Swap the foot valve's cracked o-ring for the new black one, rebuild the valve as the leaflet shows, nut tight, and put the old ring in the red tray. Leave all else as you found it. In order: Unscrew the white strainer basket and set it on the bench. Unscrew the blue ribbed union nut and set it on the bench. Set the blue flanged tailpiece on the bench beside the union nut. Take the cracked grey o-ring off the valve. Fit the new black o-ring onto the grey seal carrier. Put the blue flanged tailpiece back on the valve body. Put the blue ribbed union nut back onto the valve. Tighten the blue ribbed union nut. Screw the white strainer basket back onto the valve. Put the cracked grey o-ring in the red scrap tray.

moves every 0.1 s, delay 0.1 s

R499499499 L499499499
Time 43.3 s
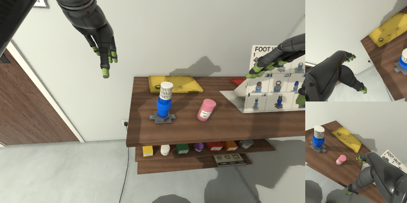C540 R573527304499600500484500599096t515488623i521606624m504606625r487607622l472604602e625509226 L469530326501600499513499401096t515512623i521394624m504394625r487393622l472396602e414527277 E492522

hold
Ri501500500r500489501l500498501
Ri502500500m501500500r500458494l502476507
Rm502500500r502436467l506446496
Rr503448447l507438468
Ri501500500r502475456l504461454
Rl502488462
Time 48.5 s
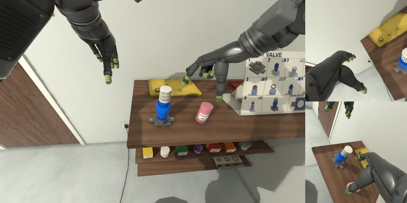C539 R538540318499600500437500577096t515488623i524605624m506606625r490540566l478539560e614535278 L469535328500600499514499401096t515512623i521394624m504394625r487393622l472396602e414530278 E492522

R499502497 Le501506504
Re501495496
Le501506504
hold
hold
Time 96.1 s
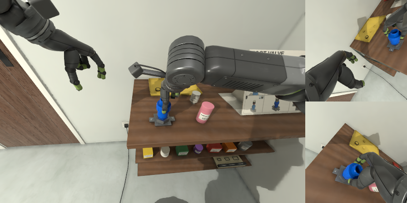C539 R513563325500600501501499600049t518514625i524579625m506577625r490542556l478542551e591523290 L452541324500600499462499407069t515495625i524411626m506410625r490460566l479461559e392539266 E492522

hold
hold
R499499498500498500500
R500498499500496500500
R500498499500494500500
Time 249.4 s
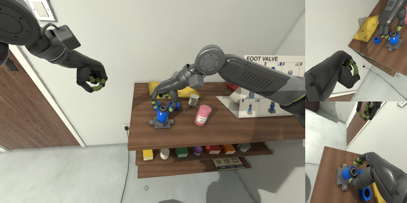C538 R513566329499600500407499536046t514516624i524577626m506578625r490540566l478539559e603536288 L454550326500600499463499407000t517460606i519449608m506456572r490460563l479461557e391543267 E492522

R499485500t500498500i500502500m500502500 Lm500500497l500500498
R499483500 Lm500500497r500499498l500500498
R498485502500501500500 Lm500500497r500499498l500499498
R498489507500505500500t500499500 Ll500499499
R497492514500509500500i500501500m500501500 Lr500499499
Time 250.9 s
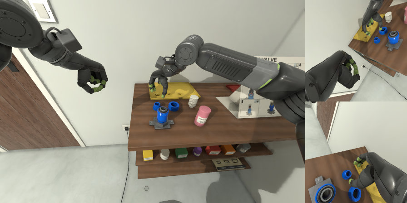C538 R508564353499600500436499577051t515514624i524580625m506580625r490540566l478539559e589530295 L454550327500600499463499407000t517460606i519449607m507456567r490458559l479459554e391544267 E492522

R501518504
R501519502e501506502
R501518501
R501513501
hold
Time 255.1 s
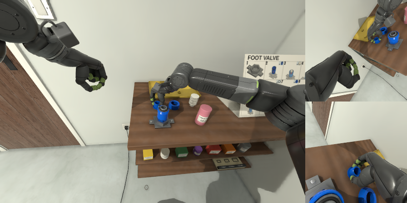C538 R508584355499600500437499577027t515525624i524565625m506568625r490540561l479540555e591538296 L454549326500600499463499407000t517460606i519449607m507456567r490458559l479459554e391543266 E492522

R501494499
R501489499r500501498l500500498
R500485499
R500482499t502516496r500501498l500501498e496491499
R500480499
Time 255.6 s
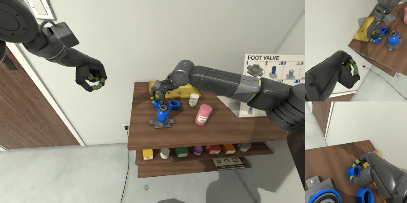C538 R508580355499600500437499577027t515525624i524565625m506568625r490541558l479540552e590536295 L454549326500600499463499407000t517460606i519449607m507456567r490458559l479459554e391543266 E492522

R500478498
R501479497500498500500r499502499
R502476497500496500500
R503475495500494500500
R503474493500493500500
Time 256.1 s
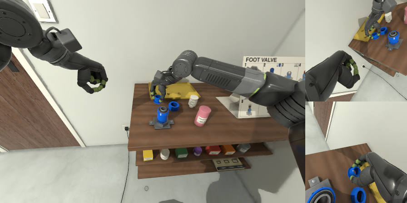C538 R509571355499600500434499575027t515525624i524565625m506568625r490543556l479541551e590533295 L454550327500600499463499407000t517460606i519449607m507456567r490458559l479459554e391544267 E492522

R502476492500492500500
R501479491500491500500
R502482486500490500500
R503483481500489500500
R503485476500488500500
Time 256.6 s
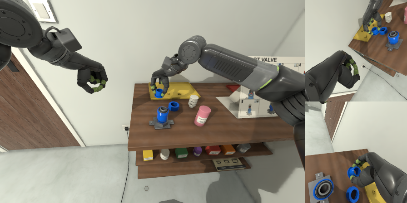C538 R510561350499600500423499564027t515525624i524565625m506567625r490543556l478541551e592531293 L454550327500600499463499407000t517460606i519449607m507456567r490458559l479459554e391544267 E492522

R503489475500488500500
R504494476500489500500
R504498478500490500500
R503500479499490500500
R502501480499491500500
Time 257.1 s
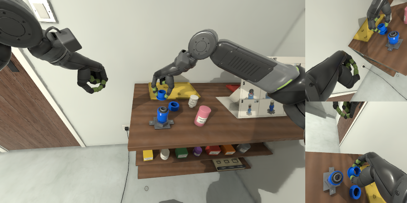C538 R512557339499600500412499548027t515525624i524565625m506567625r490543556l478541551e597533291 L454550327500600499463499407000t517460606i519449607m507456567r490458559l479459554e391544267 E492522

R501502481500493500500
R502501482500494500500
R503503484500494500500
R504504486500495500500
hold
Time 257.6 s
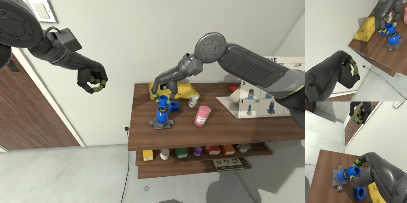C538 R513559331499600500407499537027t515525624i524565625m506567625r490543556l478541551e601535289 L454550327500600499463499407000t517460606i519449607m507456567r490458559l479459554e391544267 E492522

R501500496
hold
hold
R500500499
R500501498
R500502497
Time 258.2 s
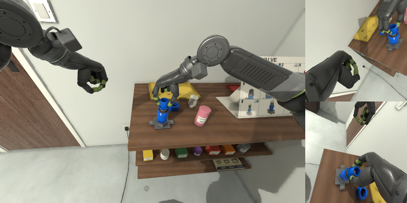C538 R513560329499600500407499536027t515525624i524565625m506567625r490543556l478541551e602536289 L454550327500600499463499407000t517460606i519449607m507456567r490458559l479459554e391544267 E492522

R500502497
R500503497
R500503498
R500502498
R501501498
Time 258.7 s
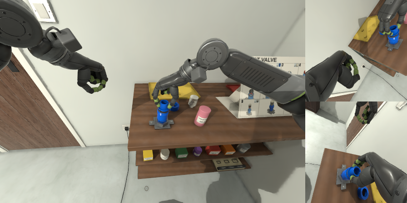C538 R513562329499600500407499536027t515525624i524565625m506567625r490543556l478541551e602537289 L454550327500600499463499407000t517460606i519449607m507456567r490458559l479459554e391544267 E492522

hold
R500500498
hold
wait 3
R500498500
R499498500
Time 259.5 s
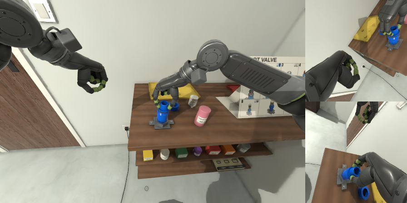C538 R514562328499600500407499536027t515525624i524565625m506567625r490543556l478541551e603537289 L454550327500600499463499407000t517460606i519449607m507456567r490458559l479459554e391544267 E492522

R499499500
R499499500
R499499500
hold
hold
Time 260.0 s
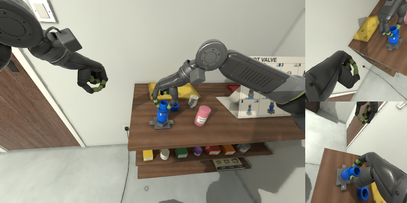C538 R513562329499600500407499536027t515525624i524565625m506567625r490543556l478541551e602537289 L454550327500600499463499407000t517460606i519449607m507456567r490458559l479459554e391544267 E492522

hold
R500500499
hold
R500500500e500492498
R500500500
hold
R500499499
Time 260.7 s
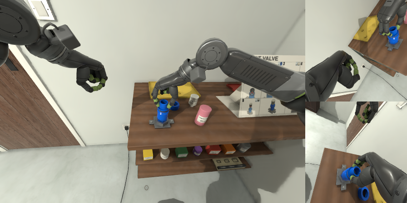C538 R513562328499600500407499536027t515525624i524565625m506567625r490543556l478541551e603533288 L454549326500600499463499407000t517460606i519449607m507456567r490458559l479459554e391543266 E492522

R500500498
R500502499
hold
R500501499
R500501499
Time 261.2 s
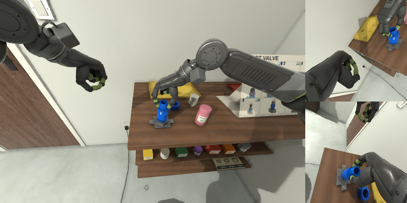C538 R513562328499600500407499536027t515525624i524565625m506567625r490543556l478541551e603534288 L454549326500600499463499407000t517460606i519449607m507456567r490458559l479459554e391543266 E492522

R501501499
hold
R500501499
Ri498490497l500501500
R500502498
hold
R500499499
hold
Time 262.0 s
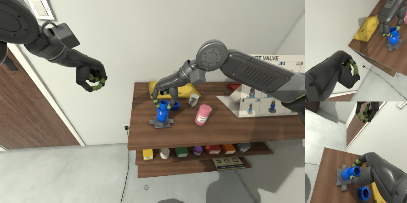C538 R513563328499600500407499536026t515525624i524565625m506567625r490543556l478542551e603534288 L454549326500600499463499407000t517460606i519449607m507456567r490458559l479459554e391543267 E492522

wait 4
Rt502513497i499493498m500494498
Rt501505499i500497499m500498499
Rt500499500i500501500m500501500
Rt500499500i500501500
Rt500498500i500502500m500502500
Rt500498500i500502500m500502500
Rt500495500i500506500m500505500r500500501l500500501
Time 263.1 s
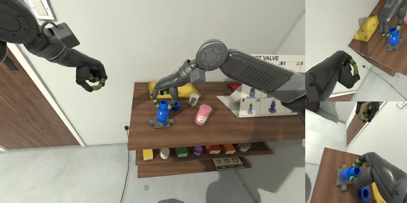C538 R513563328499600500407499536032t515522624i524567625m506570625r490543556l478542551e603534288 L454549326500600499463499407000t517460606i519449607m507456567r490458559l479459554e391543266 E492522

Rt500491500i499512500m500509500r500498504l500498503
Rt500493500r500499503l501497504
Rt500496500r500498506l500499503
Ri500502500r500499505l500500502
Rr500500504l500500502
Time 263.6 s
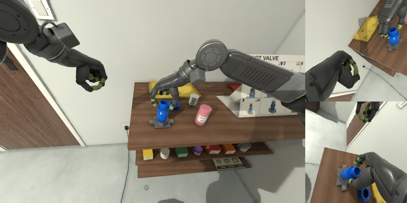C538 R513563328499600500407499536050t515514624i523579625m506579625r490540562l478540555e603534288 L454549326500600499463499407000t517460606i519449607m507456567r490458559l479459554e391543266 E492522

Rm500501500r500501503
Rr500500502l500500502
Rl500500502
Rr500499501
hold
Rr500500501l501500501
R500496499t500498500i500502500m500502500l501499502
R500489499l501500501
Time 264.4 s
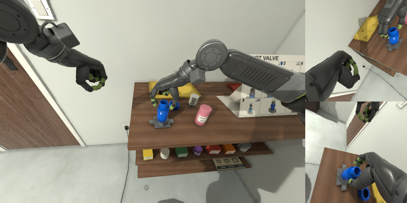C538 R513563328499600500407499536051t515514624i524580625m506580625r490540566l479540559e603534288 L454549326500600499463499407000t517460606i519449607m507456567r490458559l479459554e391543266 E492522

R500484499t500496500i500504500m500504500l500499501
R501482499
R503482502500502500500t500496500i500504500m500504500
R506483507500506500500t500497500i500503500
R510486512500509500500t500496500i500504500m500504500
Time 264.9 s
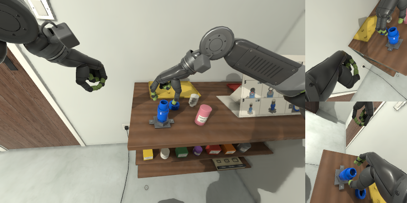C538 R514555330499600500408499539061t515509624i524585625m506585625r490540566l478539560e601531288 L454549326500600499463499407000t517460606i519449607m507456567r490458559l479459554e391543267 E492522

R514491517500512500500
R517496521500513500500t500497500i500503500m500503500
R517501522500513500500
R516504522500512500500t500497500i500502500m500502500e502499498
R515508522500511500500t500498500
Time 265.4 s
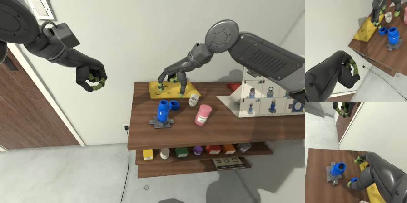C538 R521554340499600499418499557068t515505624i524589625m506589625r490540566l478539560e603530286 L454549326500600499463499407000t517460606i519449607m507456567r490458559l479459554e391543266 E492522

R515511522501511500500
R514515521501510500500i500501500
R513516519500509500500
R511515516500508499500m500501501
R509515514501508500500
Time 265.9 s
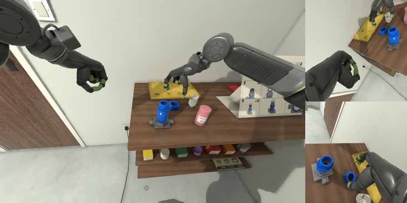C538 R528561351499600499429500570071t515504624i524590625m506590625r490540566l478539560e603533287 L454550326500600499463499407000t517460606i519449607m507456567r490458559l479459554e391543266 E492522

R507516511501506500500
R506517509500505500500
R505517508500504500500
R505517507500504500500
R504515506501503500500e500503501
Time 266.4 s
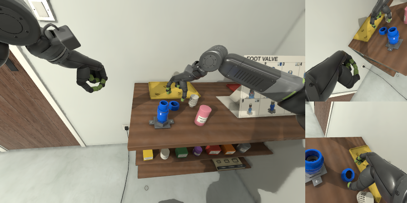C538 R531570356499600500436499576071t515504624i524590625m507590626r490540566l478539560e604537288 L454550326500600499463499407000t517460606i519449607m507456567r490458559l479459554e391543267 E492522

R503511504
R501505501500501500500
hold
hold
hold
R500502499
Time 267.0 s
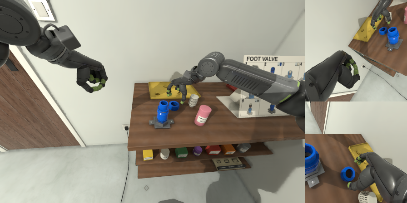C538 R532574357499600500437499578071t515504624i524590625m507590626r490540566l478539560e604538288 L454550326500600499463499407000t517460606i519449607m507456567r490458559l479459554e391543267 E492522

R499505499
R499510499
R499511499m500499500
R500513498
R500513498
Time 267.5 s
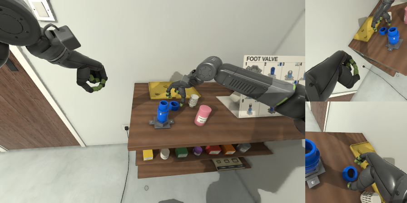C538 R531579357499600500437499578071t515504624i524590625m507590626r490540566l478539560e605540288 L454550326500600499463499407000t517460606i519449607m507456567r490458559l479459554e391543267 E492522

R500513498
R500511499i500499500
R500510498
R501508498
R501504499
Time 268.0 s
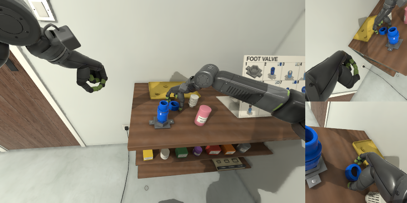C538 R532585357499600500437499578071t515504624i524589625m506590626r490540566l478539560e606543288 L454550326500600499463499407000t517460606i519449607m507456567r490458559l479459554e391543267 E492522

hold
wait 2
Rt500506500i500495500m500495500
hold
Rt500506500i500495500m500495500
Rt500505500i500495500m500495500
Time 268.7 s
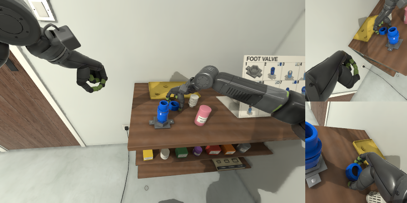C538 R532586357499600500437499578061t515509624i524585625m506585626r490540566l478539560e606543288 L454550326500600499463499407000t517460606i519449607m507456567r490458559l479459554e391543267 E492522

Rt500505500i500495500m500495500
Ri500495500m500495499
Rt500504500i500495500m500494499
Rt500499500i500501500m500498500
Rt501508500i500497500m500497500r500500499l501500499
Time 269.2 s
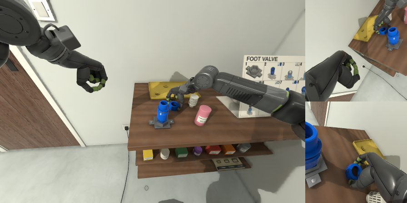C538 R532586357499600500437499578053t515511624i524580626m506579625r490540566l478539560e606543288 L454550326500600499463499407000t517460606i519449607m507456567r490458559l479459554e391543267 E492522

Rt501518498i499493499m500493498r500500497l501500497
Rt502525496i499488498m500490497
Rt501523496m500489497r500500497l501500497
Rt501524495i499487498m500488497r500500497l501500497
R499498499
R499494499r500500497l500500498
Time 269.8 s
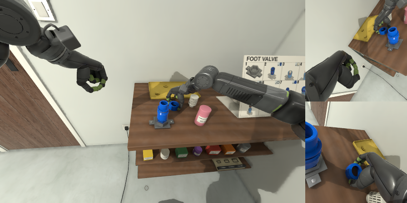C538 R532586357499600500437499578050t515514624i524579625m507579625r490540562l479539556e606543288 L454550326500600499463499407000t517460606i519449607m507456567r490458559l479459554e391543267 E492522

R499488498t502524496r500500497l500500498
R499484498
R499482499r500501497l500501498
R500481500e497490501
R501480499 Le501502502
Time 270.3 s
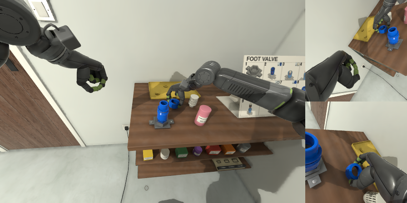C538 R531579357498600500437499578050t515514624i524579625m507579625r490540558l479539553e605539288 L454549326500600499463499407000t517460606i519449607m507456567r490458559l479459554e391544267 E492522

R500478498500498499500e496492500
R498473497501496500500r500501499l500501499
R497478494500494500500
R496478494500493500500
R494476493500491500500r499501499l500501499
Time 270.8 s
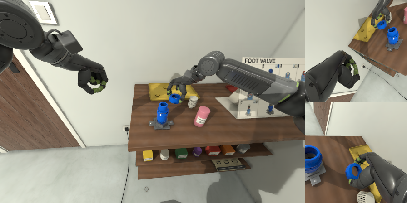C537 R531570357499600500432499574050t515514624i524579625m507579625r490542557l478541551e603537289 L454551327500600499463499407000t517460606i519449607m507456567r490458559l479459554e390544267 E492522

R493476490500490500500
R493478487500489500500
R492480485500488500500
R489482482500486500500
R486484480500484500500e494494502
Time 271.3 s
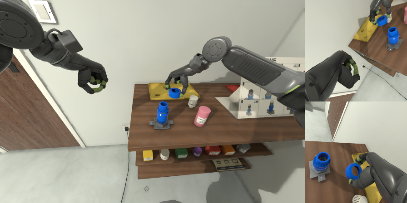C538 R527560351499600500420499560050t515514624i524579625m507579625r490542556l478542550e602535289 L454551327500600499463499407000t517460606i519449607m507456567r490458559l479459554e390544267 E492522

R484485478500482500500 Le501504503
R484487477500482500500e493497504
R486493479499482500500
R488490481500482500500
R490497482500484500500
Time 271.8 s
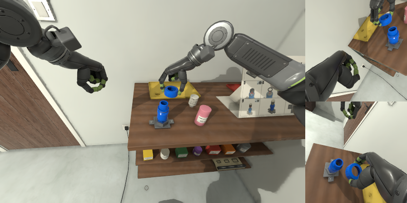C538 R520553341499600500405499532050t515514624i524579625m507579625r490542556l478542550e599533290 L454550327500600499463499407000t517460606i519449607m507456567r490458559l479459554e391544267 E492522

R491499485500485500500
R492500487499485500500
R492500487499485500500
R493501487500486500500
R493501489500488500500
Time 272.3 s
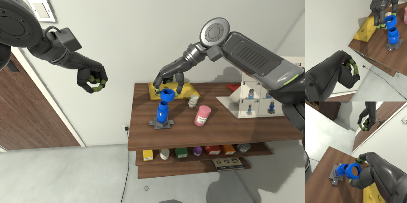C538 R516553334499600499400500506050t515514624i524579625m507579625r490542556l478542550e596535292 L454550327500600499463499407000t517460606i519449607m507456567r490458559l479459554e391544267 E492522

R494501490500489500500e494501504
R495502492500490500500
R496503493500490500500
R496501495500491501500
hold
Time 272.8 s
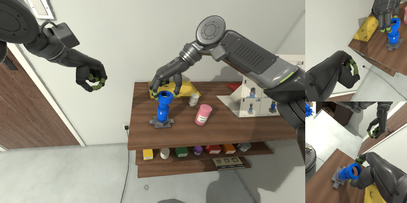C538 R514553329500600499401499487050t515514624i524579625m507579625r490542556l478542550e594535293 L454549326500600499463499407000t517460606i519449607m507456567r490458559l479459554e391543266 E492522

R499499498
hold
hold
R500501498
R500502497
R501503498
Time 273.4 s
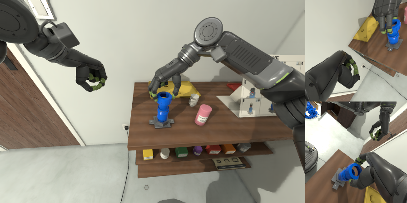C538 R513554329499600499401499484050t515514624i524579625m507579625r490542556l478542550e594536294 L454549326500600499463499407000t517460606i519449607m507456567r490458559l479459554e391543267 E492522

R501503499
R501505499
R501505499
R501505499
R501505500
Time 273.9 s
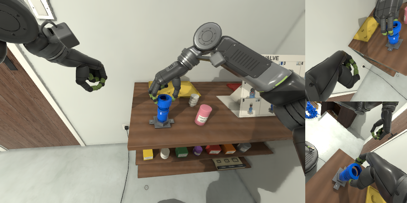C538 R513557329499600499401499484050t515514624i524579625m507579625r490542556l478542550e595537294 L454549326500600499463499407000t517460606i519449607m507456567r490458559l479459554e391543266 E492522

R500505499
R500504499
R500503499
R500502499
R500501499
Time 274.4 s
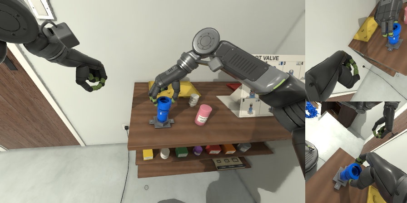C538 R513559329499600499401499484050t515514624i524579625m507579625r490542556l478542550e595538294 L454549326500600499463499407000t517460606i519449607m507456567r490458559l479459554e391543266 E492522

Rt503524495m499489498r500501500
hold
hold
hold
R501499499
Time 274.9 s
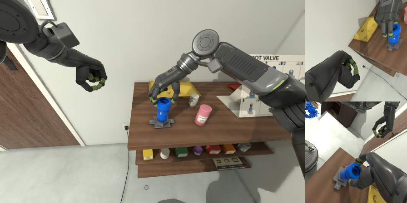C538 R513560329499600499401499484050t516514624i524579625m506579625r490543556l478542550e595539294 L454549326500600499463499407000t517460606i519449607m507456567r490458559l479459554e391543267 E492522

hold
R501500499
R500501499
R500502499
R500502499
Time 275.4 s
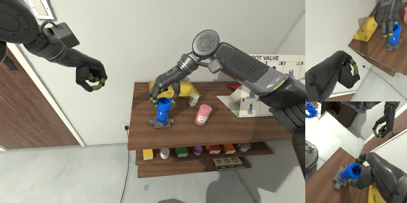C538 R514560329499600499401499484050t516514624i524579625m506579625r490543556l478542550e595539294 L454549326500600499463499407000t517460606i519449607m507456567r490458559l479459554e391543267 E492522

R501501499
R501501499t501524496e500498500
R500501498
R499501498
R499501499
